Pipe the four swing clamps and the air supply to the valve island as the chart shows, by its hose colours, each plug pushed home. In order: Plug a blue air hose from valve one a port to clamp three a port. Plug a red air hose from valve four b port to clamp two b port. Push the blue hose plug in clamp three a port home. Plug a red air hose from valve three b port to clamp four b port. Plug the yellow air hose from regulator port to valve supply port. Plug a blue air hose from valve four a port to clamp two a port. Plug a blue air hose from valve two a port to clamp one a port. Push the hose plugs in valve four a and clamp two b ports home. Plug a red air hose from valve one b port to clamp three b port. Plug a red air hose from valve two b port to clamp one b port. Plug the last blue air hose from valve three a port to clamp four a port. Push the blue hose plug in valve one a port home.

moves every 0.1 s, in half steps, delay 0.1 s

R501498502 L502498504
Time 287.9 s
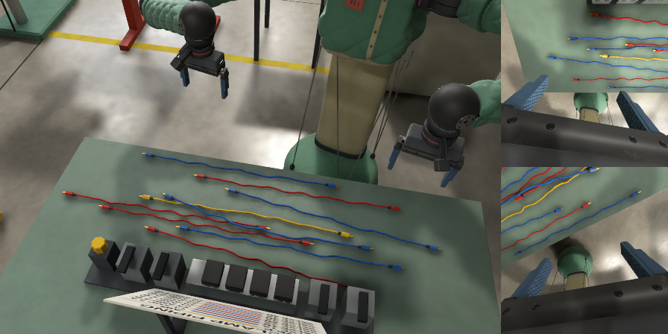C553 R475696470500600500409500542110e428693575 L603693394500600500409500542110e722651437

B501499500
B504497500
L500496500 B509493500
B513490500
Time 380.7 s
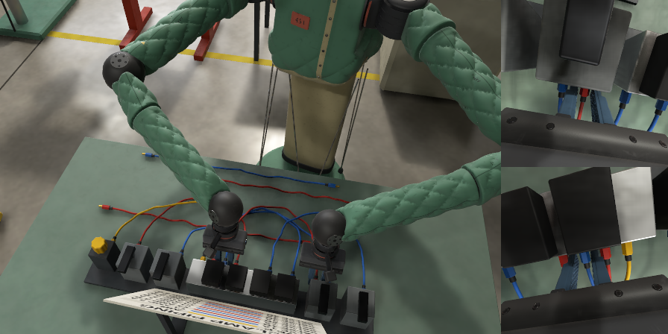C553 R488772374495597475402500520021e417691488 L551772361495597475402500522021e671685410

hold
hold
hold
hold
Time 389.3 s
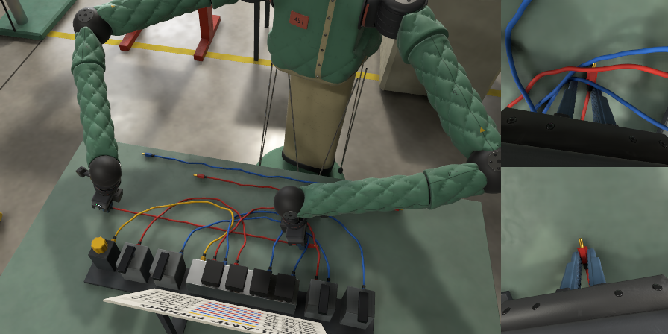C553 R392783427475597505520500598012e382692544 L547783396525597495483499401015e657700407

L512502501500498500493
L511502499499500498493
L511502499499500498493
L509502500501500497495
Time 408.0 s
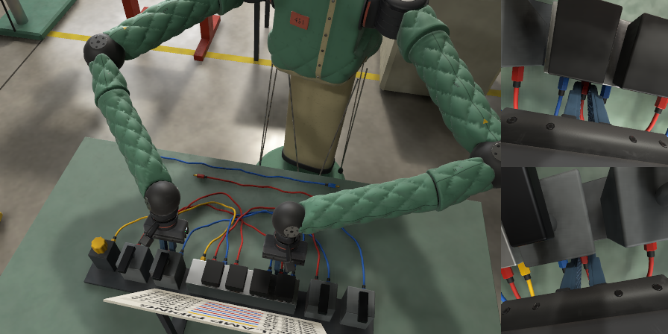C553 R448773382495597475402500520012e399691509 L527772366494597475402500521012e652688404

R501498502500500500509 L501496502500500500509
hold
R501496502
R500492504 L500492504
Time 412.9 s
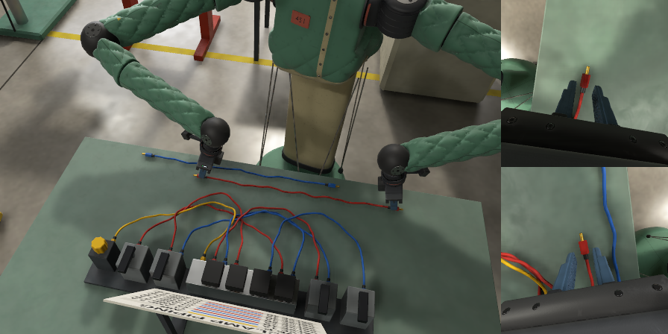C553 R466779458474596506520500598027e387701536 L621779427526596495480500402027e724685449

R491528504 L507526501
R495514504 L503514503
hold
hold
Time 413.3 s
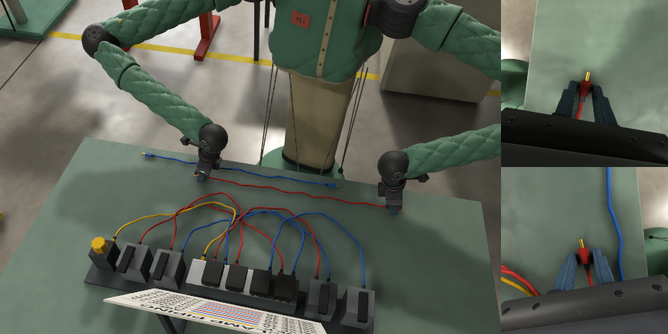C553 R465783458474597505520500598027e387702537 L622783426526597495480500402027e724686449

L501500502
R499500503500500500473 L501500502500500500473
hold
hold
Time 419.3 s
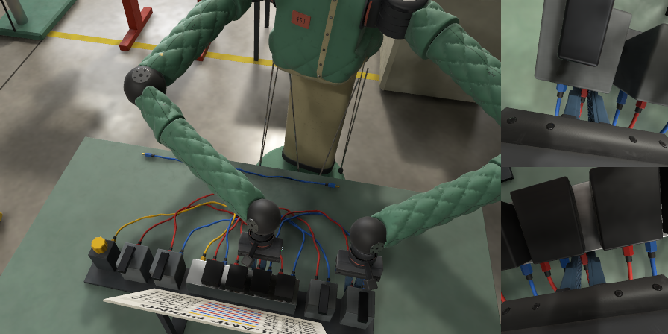C553 R512772368495597476402500520012e433695476 L574772355495597475402500520012e689686419

R500498504 L500498504
L501498506
R501498506
hold
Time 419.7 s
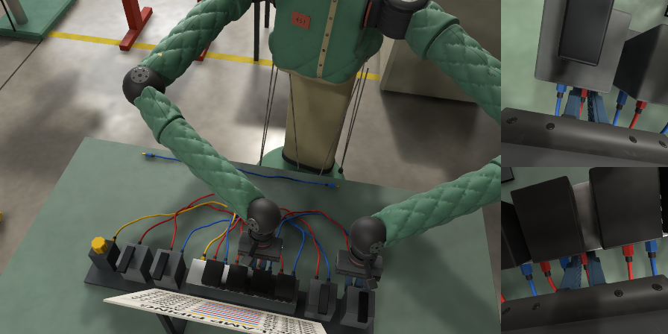C553 R512772368495597475402500520012e432695476 L574772355495597474402500520012e689686419

R498498505
hold
hold
R500498504500500500514 L500496504502500499514
R499498503500500500509 L499496503502500499509
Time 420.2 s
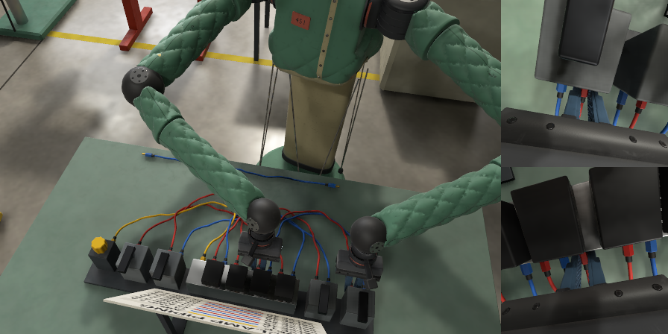C553 R512773368495597474402500519018e431695477 L574772355495597474402500520012e689686419

hold
hold
R501490506 L501494506
R499480512 L500486509
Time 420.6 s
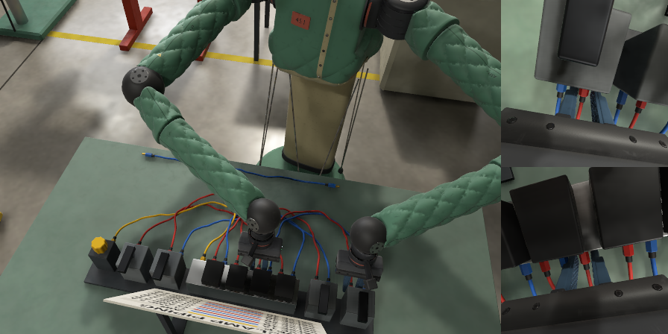C553 R512772369495597474402500519021e432695477 L574772356495597475402500520021e689686419

R496460524500502500500 L502470514e499490498
R486446537500504500500 L502454523500496500500e502484499
R469446561500514500500 L501450539500486500500
R448462577500524500506 L497456556500476500506
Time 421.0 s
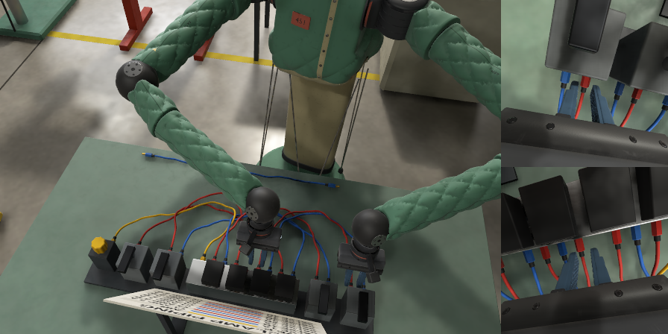C553 R509764376494596474403500523021e425690481 L575765360496597475401500516021e692683420

R433474588500532500500 L496466568500468500500
R430482587502534499500 L496476572500466500500
R430488587502534499500 L497484574500466500500
R429490586502534499500 L497486574500466500500
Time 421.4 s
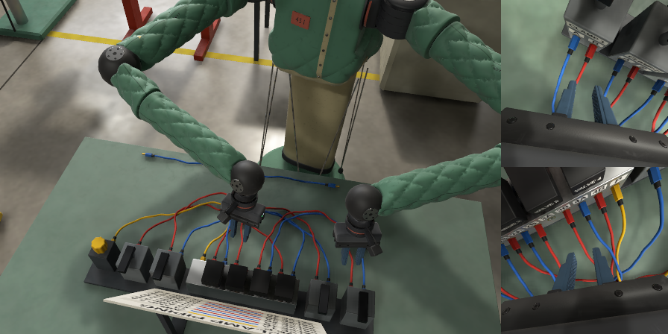C553 R495759393489597476411501545027e411688494 L574760374502597474400500493027e693682421

R430492587501534502500 L497488574500468500500
R427492589501536502500 L496490577500466500500e480504490
R430494587502534499500 L495492575501466497500e478502486
R426494587502534499500 L493492576502466499500
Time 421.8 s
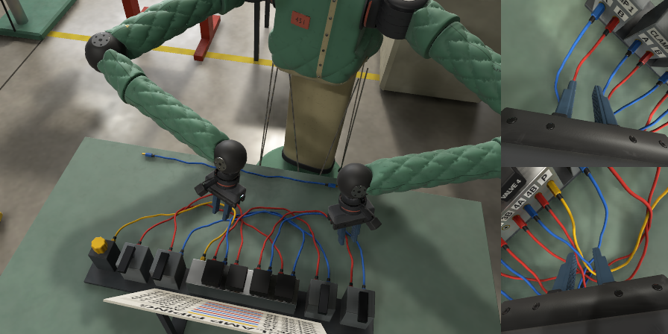C553 R483758408484596479422500563027e402687504 L574759387507597475404499472027e693683421

R426498587500534500500 L494494578500466500500
R428496586500534500500 L496494577500466500500
R432498587502534499500e461500573 L495496575500468500500
R427498589503534501500e463498577 L494498578502466499500
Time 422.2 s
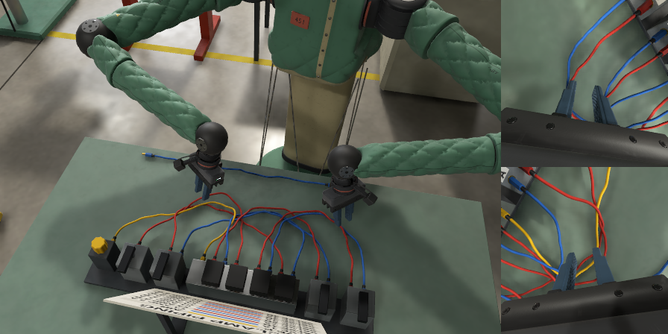C553 R466758428480597484442501581027e389687525 L573758404513597478415499448027e690685419

R426500587501534502500e464500580 L494500578502466499500
R428502586500534500500e468504583 L496500577499466498500
R426502587500536500500e467500590 L497502579499466498500
R429502586500534500500e472498588 L493502576500468500500
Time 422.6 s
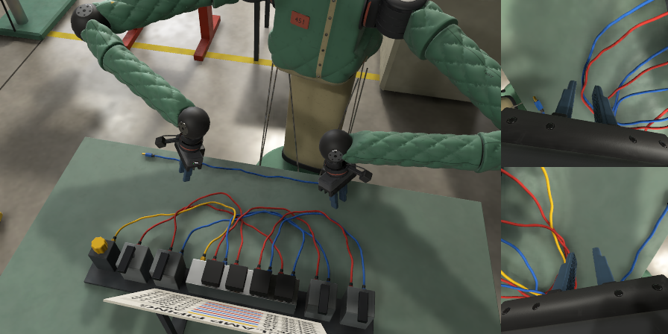C553 R451758446476597490464501593027e381686545 L572758420519596481430500428027e685688417

R429504584502534499500 L495504575500468500500
R430506583502532499500 L497506574500466500500
R429510586501534502500 L495510575502466499500
R431512585501534502500 L497512574502466499500
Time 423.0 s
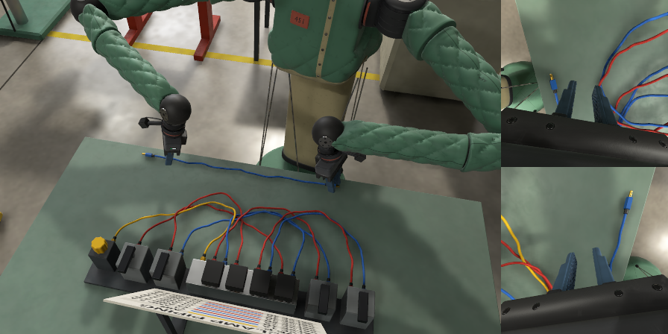C553 R436760463475597496487501599027e376686565 L571760435522596486449500414027e680693415

R431514580500534500500 L495518571500466500500e468528488
R438518575500534500500 L498522563500466500500
R452522562500534500500 L499524549500468500500
R468524541502530499500 L500524533500472500500
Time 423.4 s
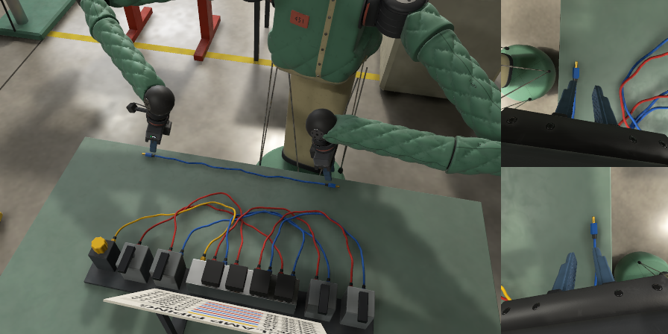C553 R423765478475597502511501599027e375686583 L569764448525596492471500404027e675699413

R483516521502518499500 L502518514501480502500
R495510509501508502500 L503510505
R502502504 L503502501
L503500501500500500500
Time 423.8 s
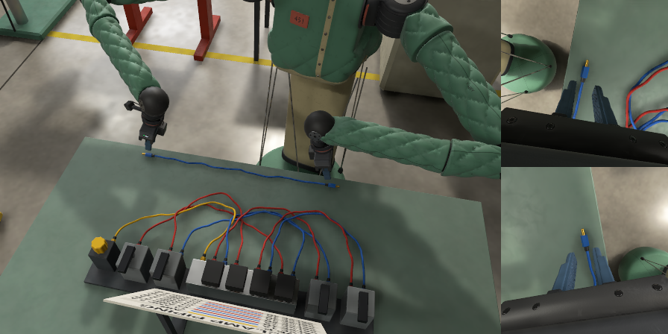C553 R421767481475597505520500598027e375686586 L569767450525597495480500402027e675701414

R501496502500500500500 L503498501
hold
R503496501
hold
R504496500
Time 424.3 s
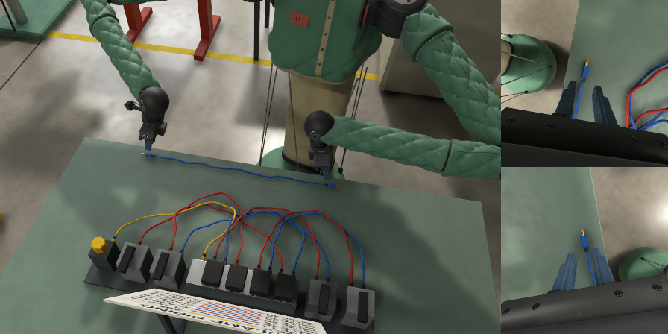C553 R421768481475597505520500598027e375686586 L569767450525597495480500402027e674701414

R506496499 L506498499
R507496501
hold
hold
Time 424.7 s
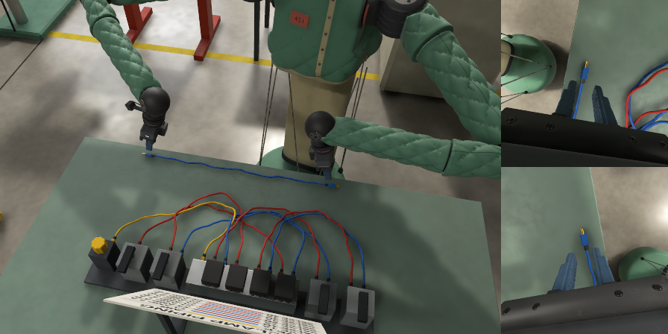C553 R422767481475597505520500598027e375686586 L570767450525597495480500402027e675701414

hold
R500508500e500498485 L505512502
R496524502500502500500 L509526500
R491544504 L517548499
R487560506 L519560498
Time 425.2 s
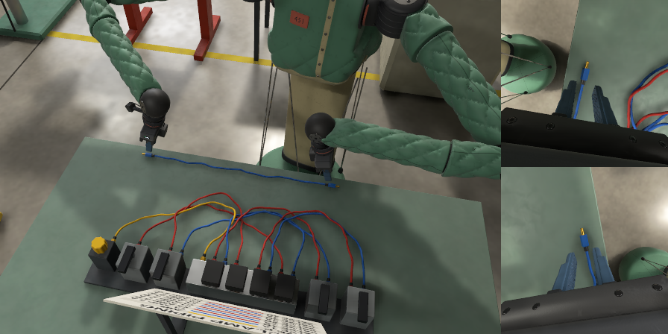C553 R421770481475597505520500598027e375686585 L570770450525597495480500402027e676703415

R487558506 L519560498
R491546504 L514546498e505512506
R494526501 L511528499
R498512501 L505512502
